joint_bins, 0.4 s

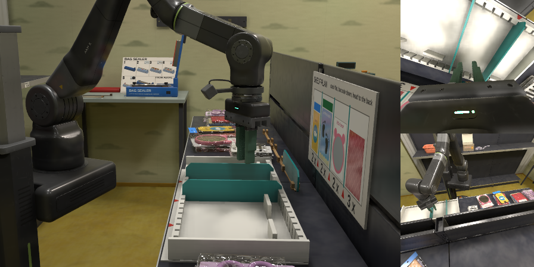R joints 92 46 65 0 68 -51, -28 -596 90, -1 -1 -100, 65 76 -1, 22. Torso joints 479. Base. Camera -909 -870 342, 90 39 -22, 40 -92 0

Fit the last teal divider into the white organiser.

116 128 128 127 124 86 51 128 128 128 128
